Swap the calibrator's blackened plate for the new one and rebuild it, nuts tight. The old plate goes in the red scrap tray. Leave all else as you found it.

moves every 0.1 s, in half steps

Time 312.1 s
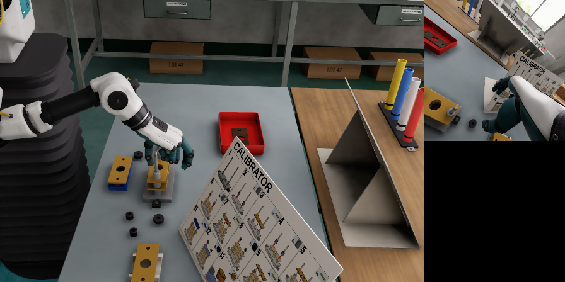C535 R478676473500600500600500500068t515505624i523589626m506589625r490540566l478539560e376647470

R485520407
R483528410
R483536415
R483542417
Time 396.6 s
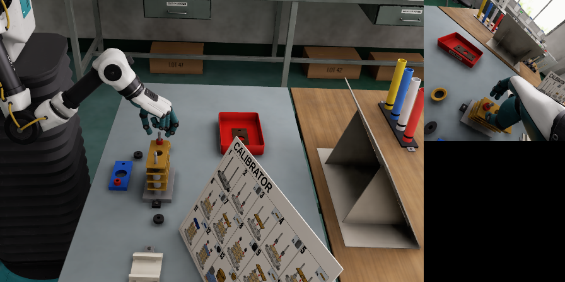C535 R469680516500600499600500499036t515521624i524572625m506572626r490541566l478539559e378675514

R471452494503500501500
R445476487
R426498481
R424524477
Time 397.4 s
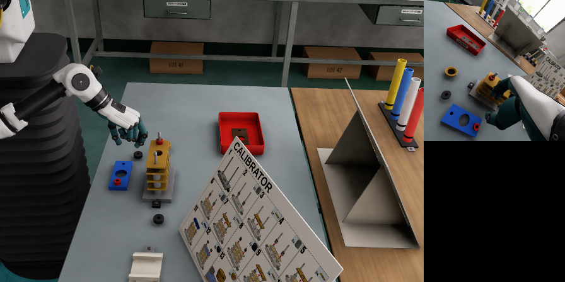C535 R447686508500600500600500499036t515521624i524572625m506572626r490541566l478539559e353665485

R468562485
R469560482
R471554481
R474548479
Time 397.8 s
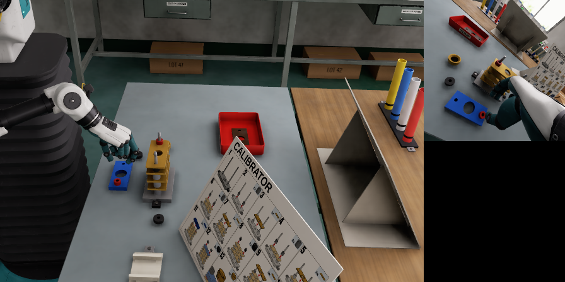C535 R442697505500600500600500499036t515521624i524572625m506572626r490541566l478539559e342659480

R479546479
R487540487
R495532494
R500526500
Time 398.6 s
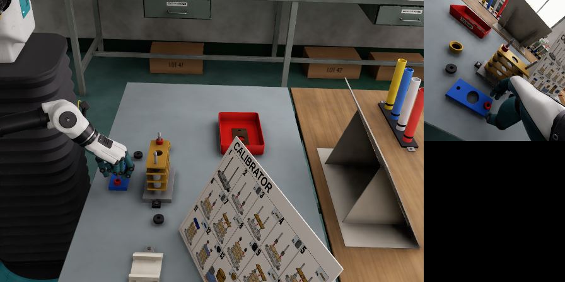C535 R438708501500600500600500499036t515521624i524572625m506572626r490541566l478539559e336659482

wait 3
R504498503
R505498502
hold
hold
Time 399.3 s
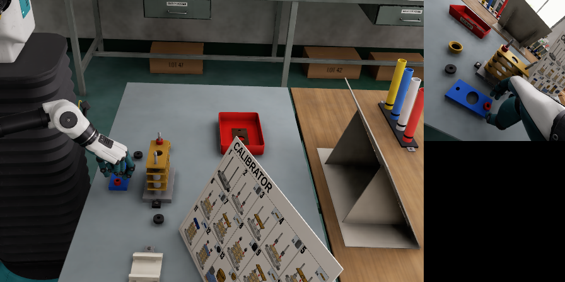C535 R439708501500600500600500499036t515521624i524572625m506572626r490541566l478539559e336660482

hold
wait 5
R502504504
R502512504
R502518504
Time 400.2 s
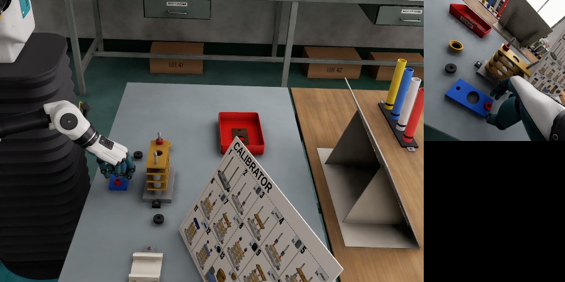C535 R439709501500600500600500499036t515521624i524572625m506572626r490541566l478539559e336661484

R503520501
R503518501
R503516501
R501510502
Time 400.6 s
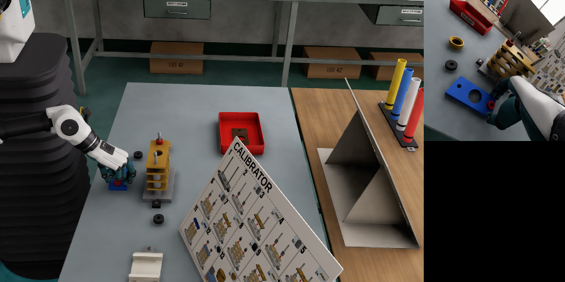C535 R439714501500600500600500499036t515521624i524572625m506572626r490541566l478539559e336663487

hold
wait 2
Rt500504500i500495500m500494500
hold
Rt500504500i500495500m500494500
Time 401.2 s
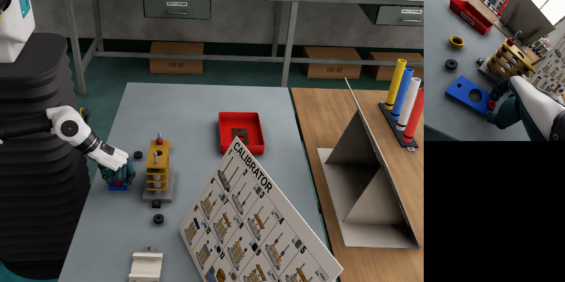C535 R439714501500600500600500499029t515524624i524568625m506568626r490541566l478539559e336663487

Rt500504500i500495500m500494500
Ri500495500m500494500
Rt500503500i500495500m500494499
Rt500504500i500495500m500494499
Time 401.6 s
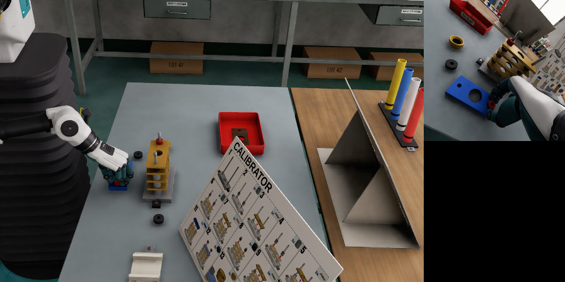C535 R439714501500600500600500499019t515528624i524563625m506561625r490541566l478539559e336663487

Rt500504500i500495500m500495500
Rt500501500i500495500m500498500
Rt500499500i500495500m500501500
Rt500503499i499499499m500498499
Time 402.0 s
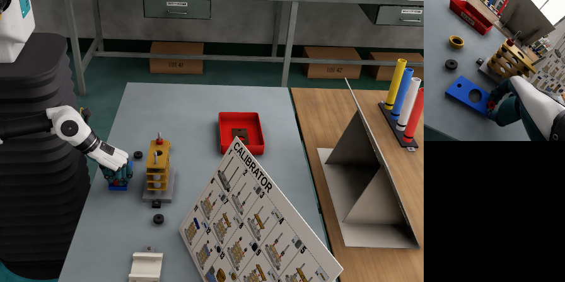C535 R439714501500600500600500499015t515528625i524558626m506558626r490541566l478539559e336663487

Rt501509498i499499499m500496499r500500499l500500499
Rt501511497i499498498m500495498r500500497l501500497
Rt501508498i499497499
Rt500508498i499496499r500500497
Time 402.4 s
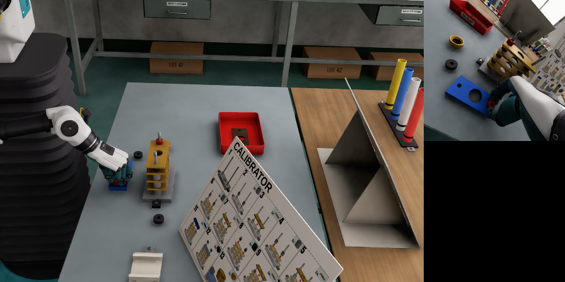C535 R439714501500600500600500499013t515530624i524558625m507558625r490541563l479539557e336663487

R501496502r500500497l500500498
R501488502l500500498
R501476502t500509498r500500497l500501498
R501460502m499495498l501501498
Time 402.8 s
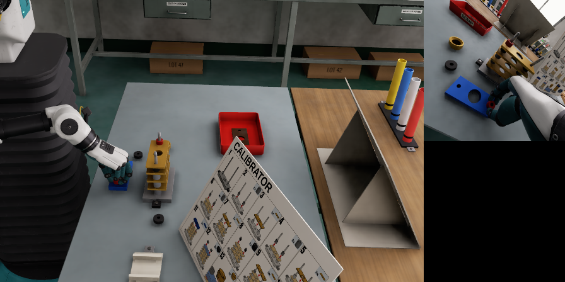C535 R439712501500600500600500499013t515530624i524558625m507557625r490541560l479539554e336662486

R504448503r500501497l500501498
R512442505i499495498l500501498
R521440510r500501498
R529436517t500510498r500501498l500501499
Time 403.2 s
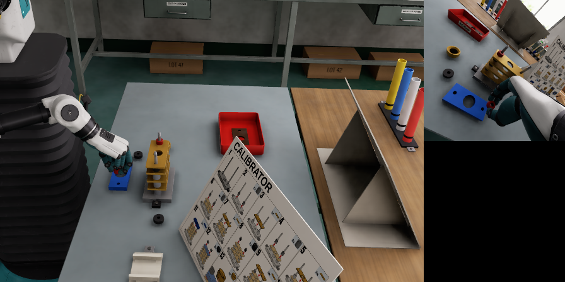C535 R441702502500600500600500499012t515530624i524558625m506557625r490541558l479541552e340657478

R532436520
R537434517
R541434515
R543432510r499501499l500500499
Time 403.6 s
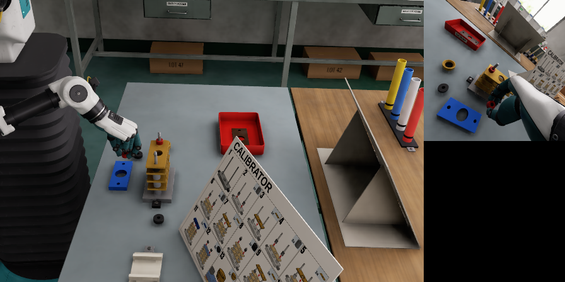C535 R447689504500600500600500499012t515530625i524558625m506557625r490542556l478542551e349658477

R546432507
R547432499t500511497m500495498
R549436496
R551454486
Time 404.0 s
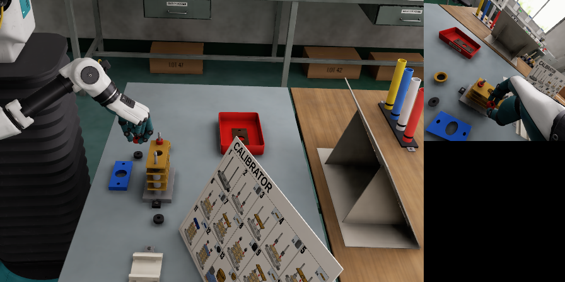C535 R456677504500600500600500499012t515530624i524558625m506557625r490543556l478542551e362658477

R553472476t501511497
R548488467
R545494464m500494498
R531502469
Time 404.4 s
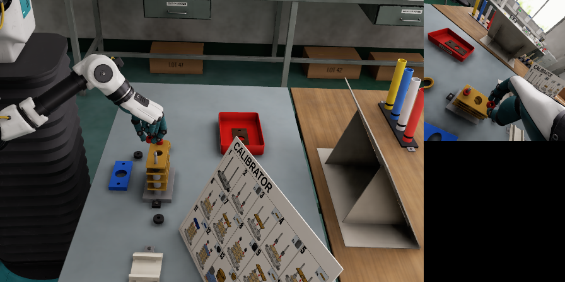C535 R466673498499600500600501499012t515530624i524558625m506557625r490543556l478542550e371656477

R521506474
R509506478
R504504480
R501502488
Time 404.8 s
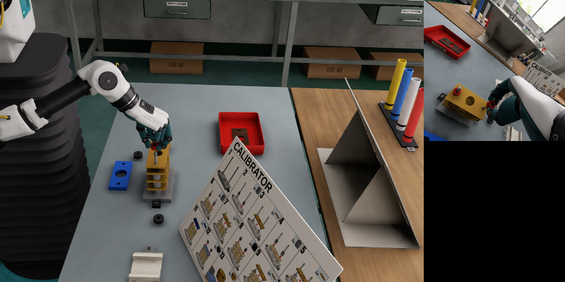C535 R469675493500600500600500499012t515530624i524558625m506557626r490543556l478542550e371653474

hold
hold
hold
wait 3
R497498504
